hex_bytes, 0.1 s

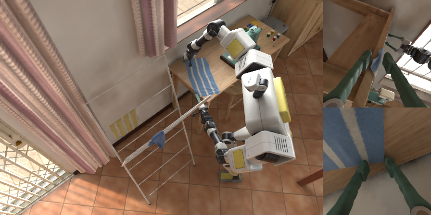R 182 1627 1514, -9 87 48, -98 0 -19, 37. L 246 1655 1103, -22 14 97, -20 -98 9, 27. Camera 2408, -3 85 52, 100 4 0

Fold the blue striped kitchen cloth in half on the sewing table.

8007FF800800800800B37800800800800800800C89
